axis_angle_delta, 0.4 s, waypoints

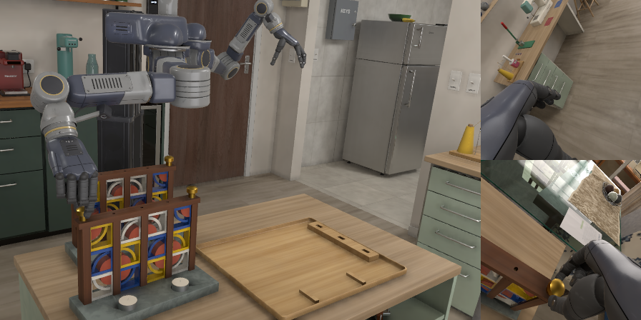R 48 -729 230, 1 0 -100, 71 -71 1, 10, tips 13 29 125, 16 64 125, 7 44 75, -9 40 68, -20 39 61. L 430 382 445, 0 0 -100, -100 0 0, 96, tips 15 12 123, 21 -106 124, 4 -106 125, -13 -107 122, -28 -104 102. Base. Camera 402 -1561 604, -6 96 -28, 99 9 7

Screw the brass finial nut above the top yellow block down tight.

right position: 0.0 0.0 0.0; gripper: 1.7; thumb: 0.1 -0.4 -0.1; index: 0.0 0.6 0.0; middle: 0.0 0.0 -0.1; ring: 0.0 0.0 0.0; little: -0.1 0.0 -0.1
left position: 0.0 0.0 0.0; rotation: -0.95 0.29 0.07 0.1; thumb: 0.0 0.0 0.0
base: 0.0 0.0 0.0
